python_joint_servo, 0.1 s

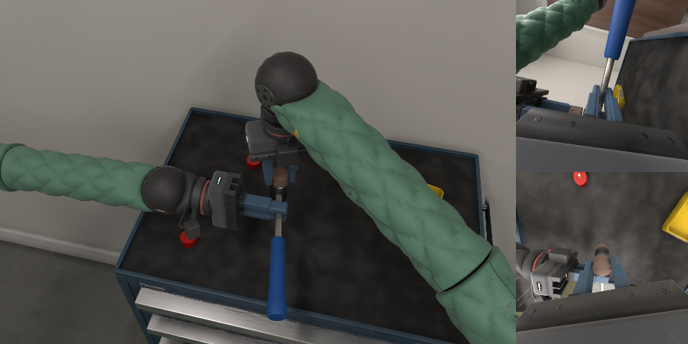R joints 79 51 -65 117 -89 107 -147, 683 -228 168, 1 1 -100, 53 -85 -1, 30. L joints 64 27 -79 116 -137 9 -65, 639 -247 128, 15 -99 1, 1 -1 -100, 10. Torso joints 689. Camera 177 -386 817, 59 23 -77, 36 -93 0
right.servo_j([1.385, 0.891, -1.129, 2.045, -1.555, 1.868, -2.570])
right.gripper.move(0.030)
left.servo_j([1.125, 0.465, -1.378, 2.025, -2.393, 0.161, -1.135])
left.gripper.move(0.010)
torso.move(0.689)

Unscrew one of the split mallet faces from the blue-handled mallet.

right.servo_j([1.385, 0.889, -1.125, 2.043, -1.555, 1.874, -2.569])
right.gripper.move(0.025)
left.servo_j([1.123, 0.466, -1.372, 2.027, -2.389, 0.164, -1.128])
left.gripper.move(0.000)
torso.move(0.687)
